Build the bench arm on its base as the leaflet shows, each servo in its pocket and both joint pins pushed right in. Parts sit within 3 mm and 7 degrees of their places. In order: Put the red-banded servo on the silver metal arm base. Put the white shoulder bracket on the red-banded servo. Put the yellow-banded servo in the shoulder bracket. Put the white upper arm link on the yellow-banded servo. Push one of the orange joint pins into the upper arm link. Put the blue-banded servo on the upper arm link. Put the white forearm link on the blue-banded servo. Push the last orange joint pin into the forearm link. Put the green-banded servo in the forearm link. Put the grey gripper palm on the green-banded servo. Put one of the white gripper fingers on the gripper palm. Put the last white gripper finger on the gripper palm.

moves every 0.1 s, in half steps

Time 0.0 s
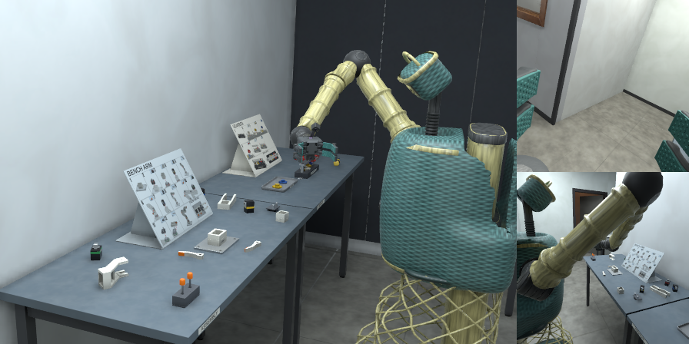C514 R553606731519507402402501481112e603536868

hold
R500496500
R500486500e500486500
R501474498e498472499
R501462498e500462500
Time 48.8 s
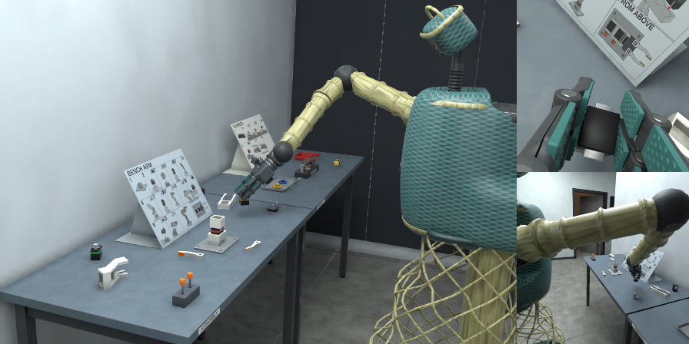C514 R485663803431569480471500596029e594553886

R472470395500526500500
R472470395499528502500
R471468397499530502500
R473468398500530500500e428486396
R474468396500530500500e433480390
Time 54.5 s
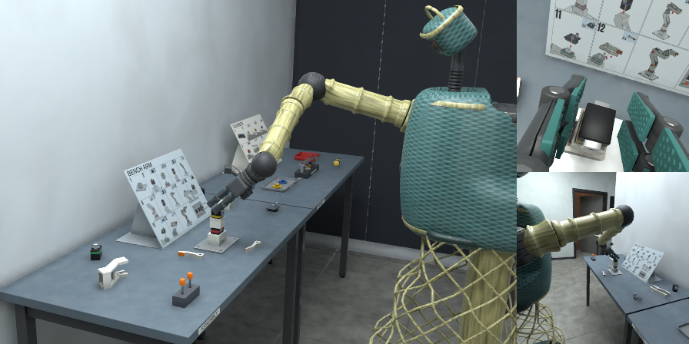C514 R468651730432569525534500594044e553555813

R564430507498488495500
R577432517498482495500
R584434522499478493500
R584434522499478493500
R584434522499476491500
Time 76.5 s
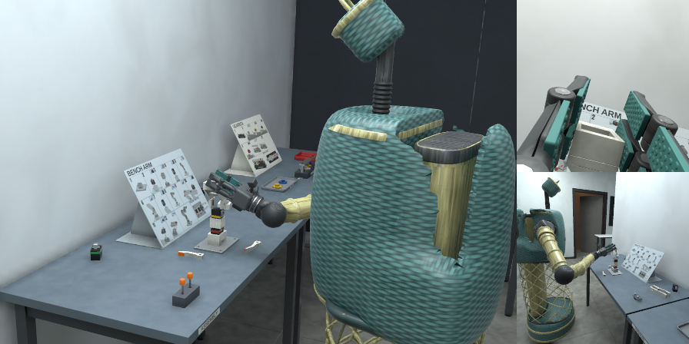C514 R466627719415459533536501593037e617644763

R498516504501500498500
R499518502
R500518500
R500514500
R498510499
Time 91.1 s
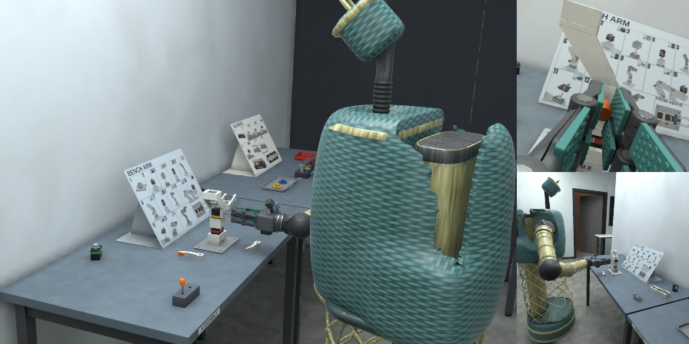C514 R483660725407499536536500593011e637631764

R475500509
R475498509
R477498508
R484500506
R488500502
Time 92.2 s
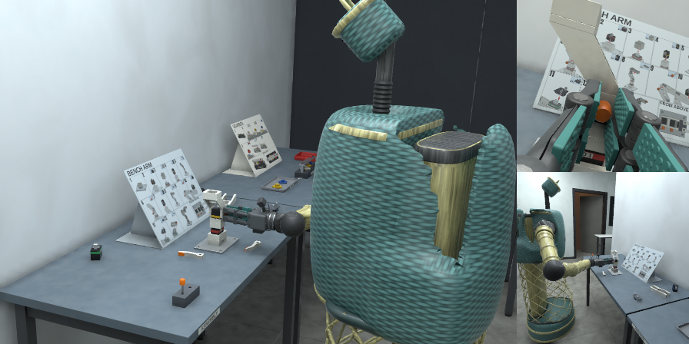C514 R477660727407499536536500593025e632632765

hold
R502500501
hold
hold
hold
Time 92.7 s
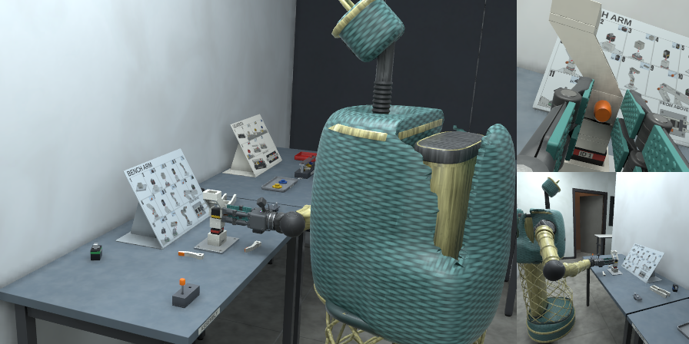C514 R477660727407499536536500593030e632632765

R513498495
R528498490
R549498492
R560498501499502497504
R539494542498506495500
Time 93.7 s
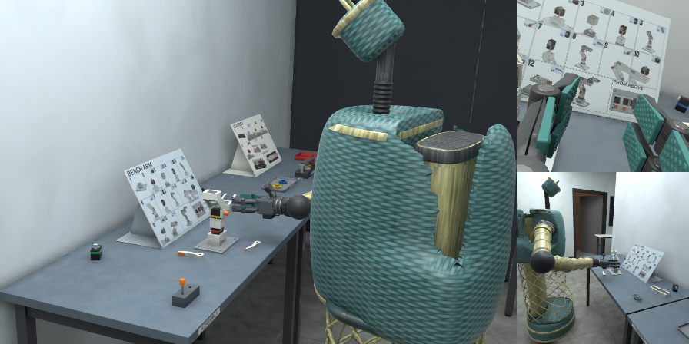C514 R486657755411511545546501589058e646617765

R478492604493512486500
R477492603493514486505
R474490600493514486500e479490509
R470490598491514485500e476494510
R466492596491514485500
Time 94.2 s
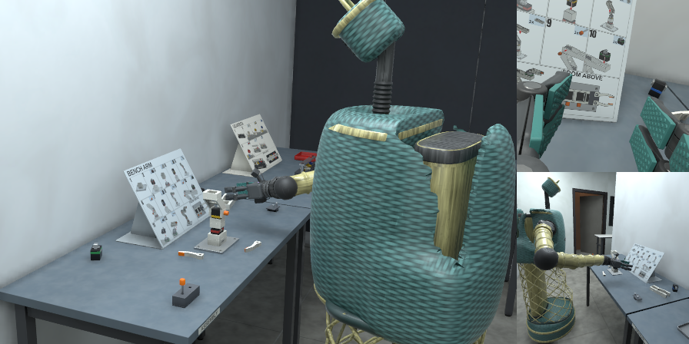C514 R479655784420525554556501583068e642612768

R462492597491514485500
R460492596489514485500
R457492593489514485500
R455492592488516486500
R452492590490516487500e429496514
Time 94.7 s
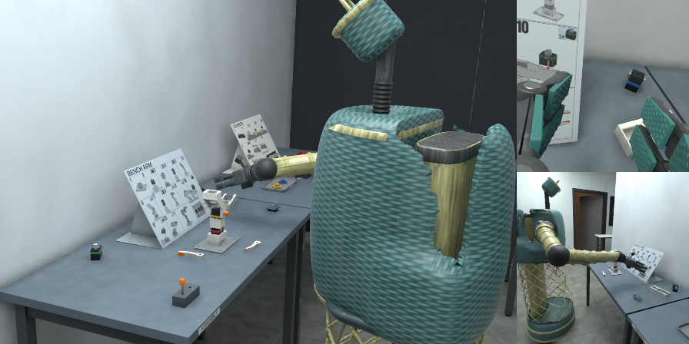C514 R467653811432541561567502574068e628610772

R450492590490514487500e424500512
R450494590488514486500
R447492591488514488500
R448492589489514489500
R448492589491512490500
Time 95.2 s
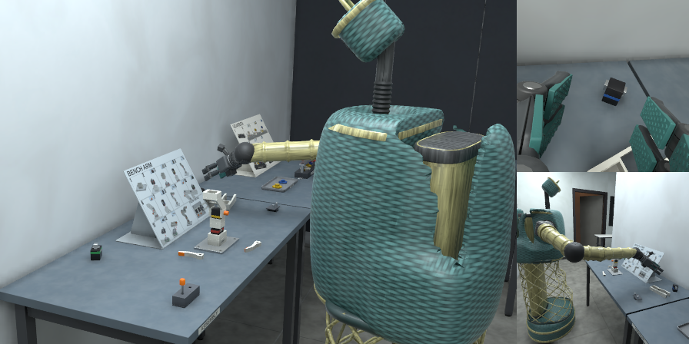C514 R454652836444554563576502565068e606607775

R448494589491512490500e406492498
R449506587491512490500e402502492
R451524581490510492500
R459544567494508493500
R468556550496508494500
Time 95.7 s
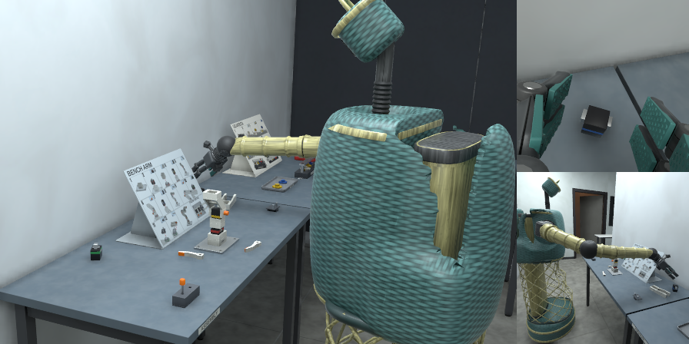C514 R441658858454563562581502559068e579607773

R480550528
R489534511
R497516501
hold
hold
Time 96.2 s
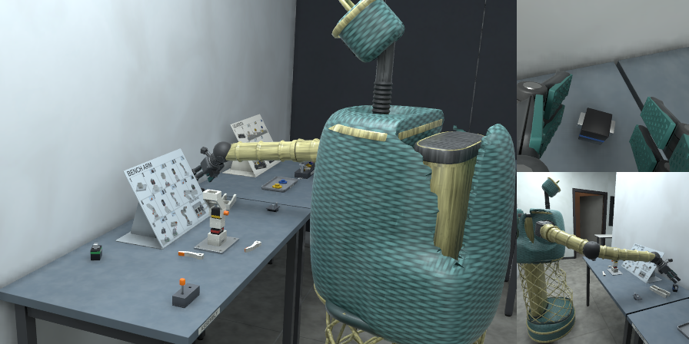C514 R439664861455564562582501557068e572610771

hold
R498510504
R496522509
R496538516501502498500
R492548518
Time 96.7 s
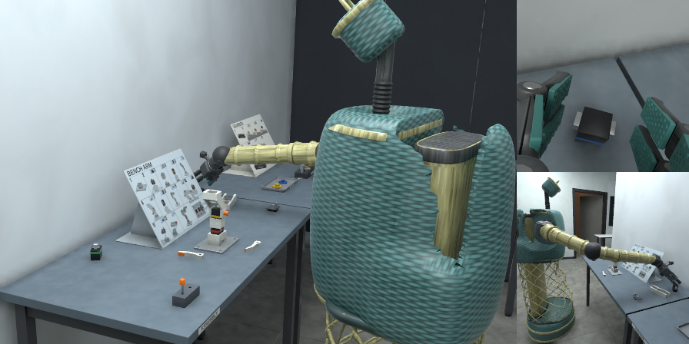C514 R439671864456564563582501557068e569612770

R491546516
R494536510502500501488
R496522505
R497510501
R494502498
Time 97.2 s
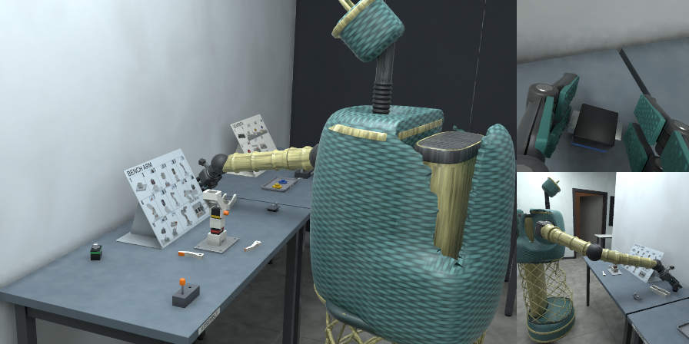C514 R437678866456564563582501557056e563616767

hold
hold
R501498498500500500460
R501498498500500500460
R500498500500500500460
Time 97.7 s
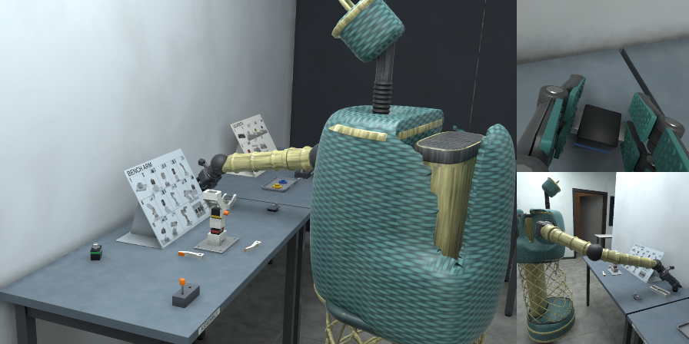C514 R437678866456564563582501557045e562616767

R500498500500500500460
R501498498500500500490
R499498497500500500490
R499498497500500500490
hold
R502498501
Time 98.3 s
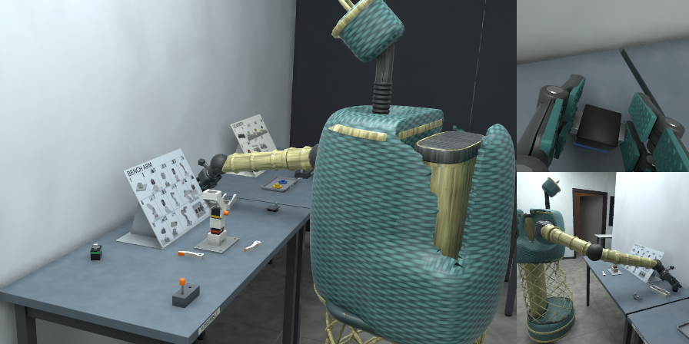C514 R437678866456564563582501557045e562616767

R500498500
hold
hold
hold
R501486498
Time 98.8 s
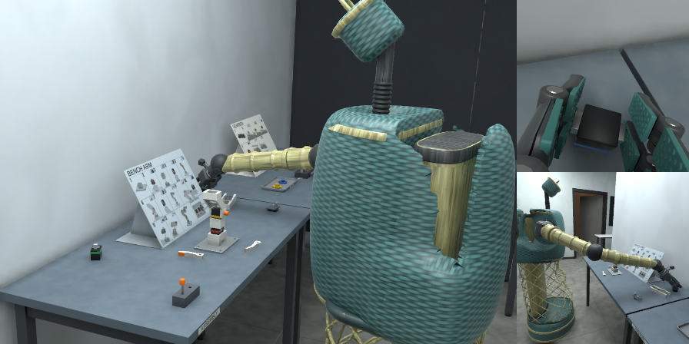C514 R437678866456564563582501557045e562616767

R502470496e511494505
R506448485500502500500
R511434468500506500500
R520430446500508500500
R524434426500512500500
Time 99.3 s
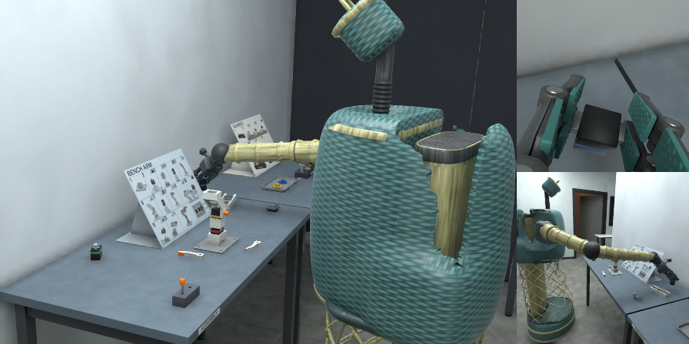C514 R440663857459564565585501553045e571611771

R528436416498514499500
R528440416499516497500e547480511
R532440418499518497500e537482509
R532438418500518500500e529482508
R530438417500518500500
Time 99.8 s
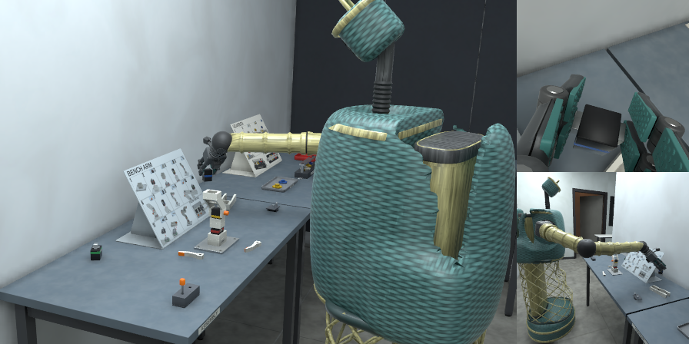C514 R448646835469564571592501539045e584605774

R530440417498520499500
R528438416498522499500
R528438416499522497500
R529440415499522497500
R527442414501522498500
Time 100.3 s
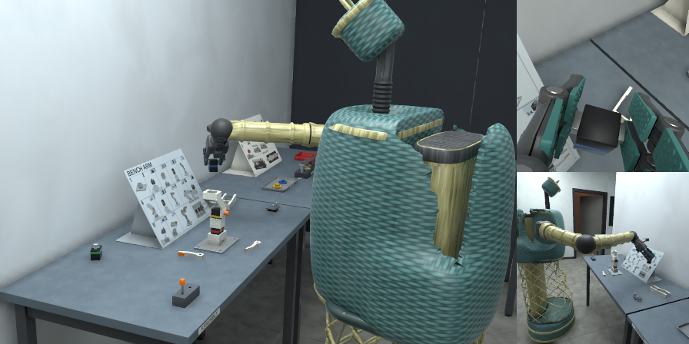C514 R456630812483564575598501521045e587598775

R524446410501524498500e479490498
R521452407498524499500
R519458402498522499500
R516460398501522498500e459472494
R514466398501524498500e453444493
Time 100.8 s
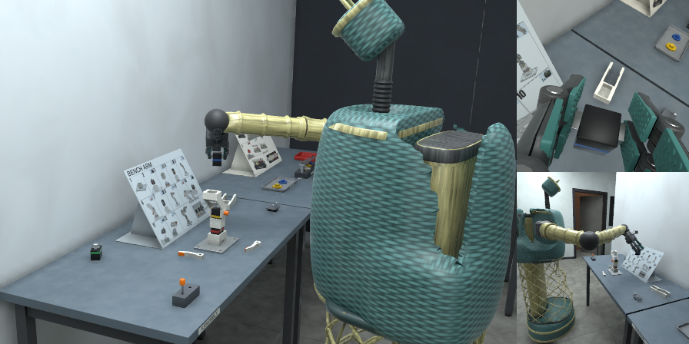C514 R462618786498564577600502502045e580594774

R513472397499522497500
R511482407498520499500
R505488415498518499500e453400483
R504492417499518497500e452360476
R506488398498520499500e442352463
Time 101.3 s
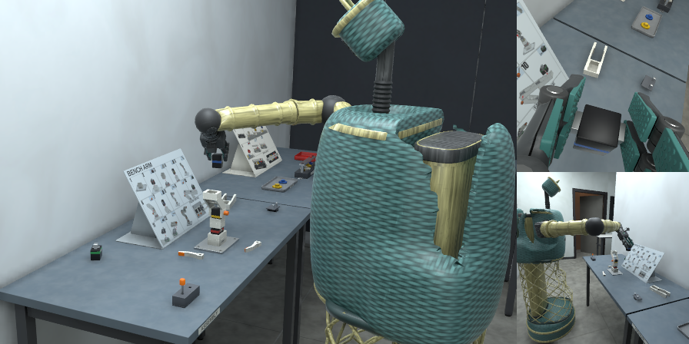C514 R463614762511563577599501485045e567573770

R503490389498520499500e433374453
R502500392496520498500e430402449
R500504396496518498500e430414445
R499504393498516499500e428422440
R498506395498516499500e429428436
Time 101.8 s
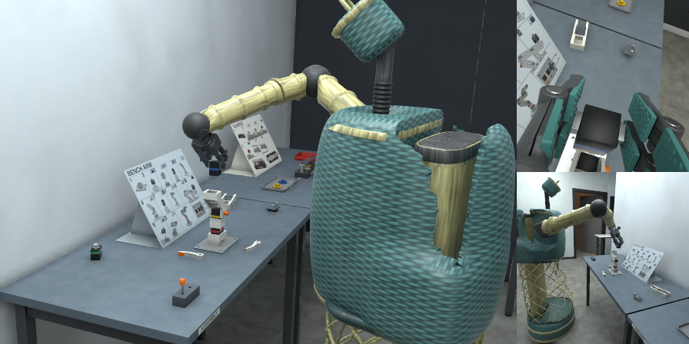C514 R463614733523564574595501470045e549546757

R496522410498514499500e434436436
R496536436498510499500e445446440
R499536467e465458455
R500524489497502501500e485472474
R502510496e495484487
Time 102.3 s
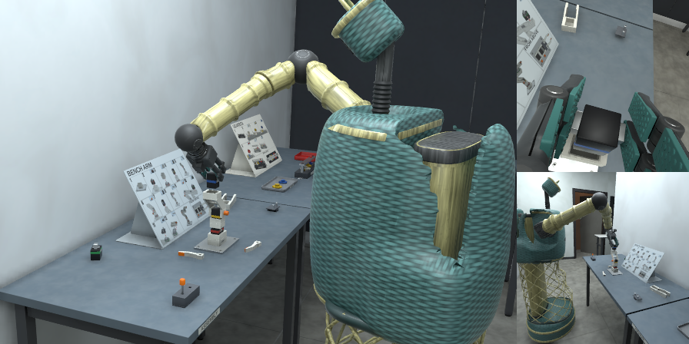C514 R463622721527564572593501464045e536533743

Re501496498
hold
R500500500
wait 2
R502500501
hold
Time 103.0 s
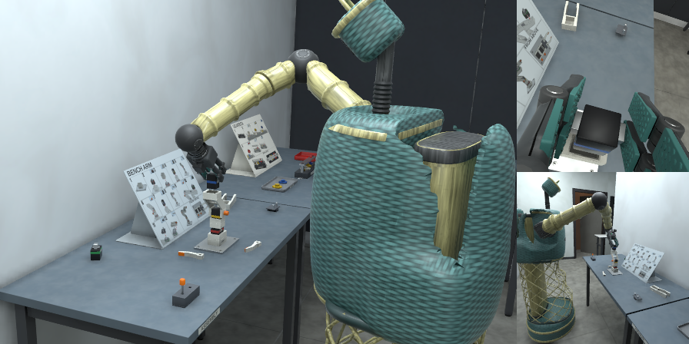C514 R463622721527565571593500464045e537532743

hold
hold
R496504498502500501500e493490491
R496510498e488484482
R495512496e487484479
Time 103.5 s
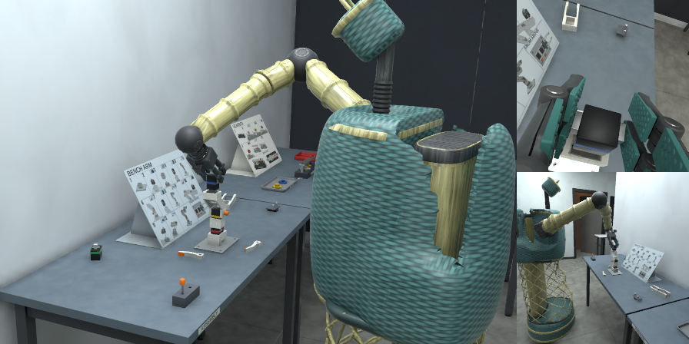C514 R463623721527564572593501464045e535530741

R497514497501500498500e486486481
R499516497e486486481
R500514500e490486483
R501510498e494484484
R499506497e494482482
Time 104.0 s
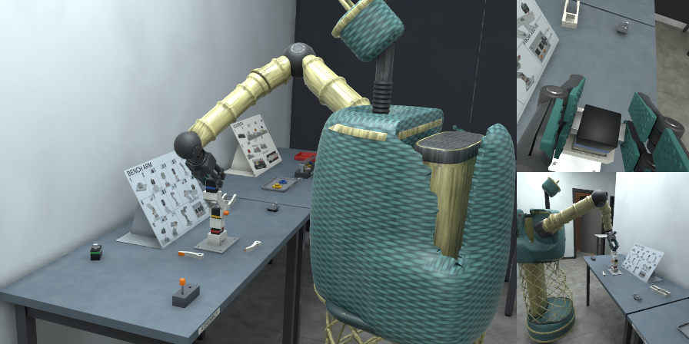C514 R462627721528563572593500464045e532526736

hold
R500500500
hold
hold
hold
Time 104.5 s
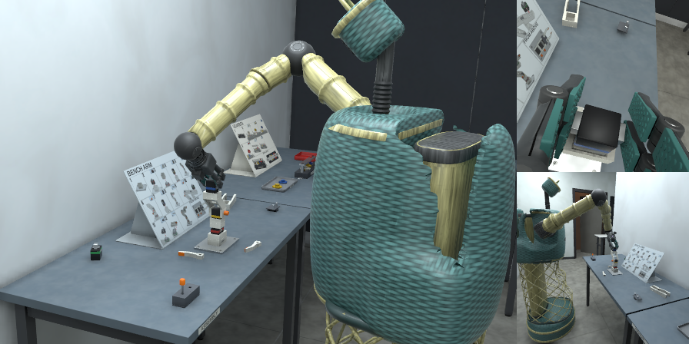C514 R462628721527564572593500464045e532525735

R499504497e495492491
R500510500e492486484
R499514502e492486482
R503516503e494488484
R503514503
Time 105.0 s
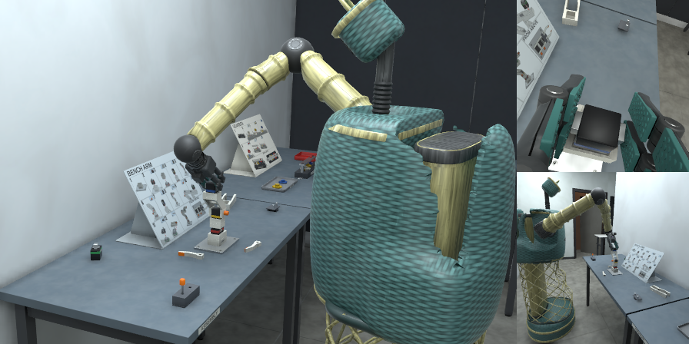C514 R462630721527564572593500464045e530522731

R504518506
R503518508500500500500
R503516508
R502508505
R501500503
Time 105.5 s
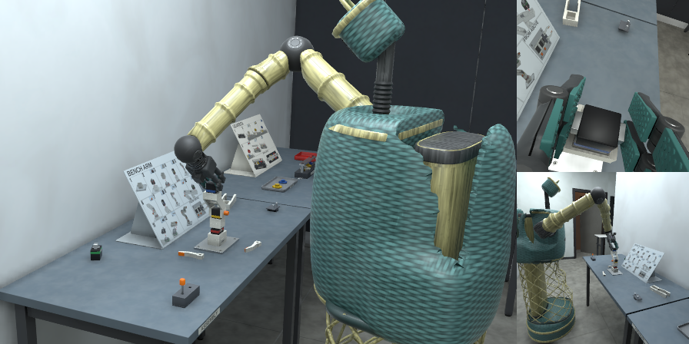C514 R462630721527563573593501465045e530522730

R500494500
R501492498
R499492497
hold
hold
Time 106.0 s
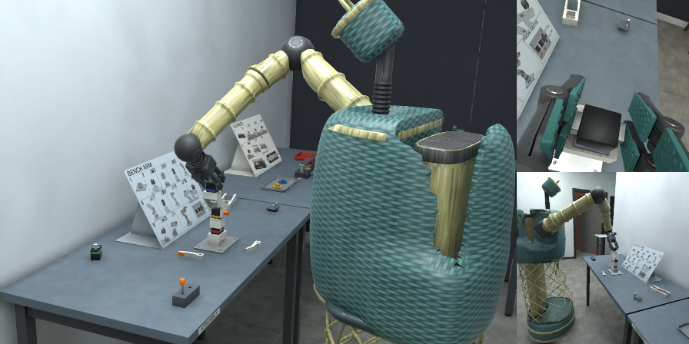C514 R462629721527564572593500464045e530521731

hold
R499498497502500501515
R499500497
R501502498
hold
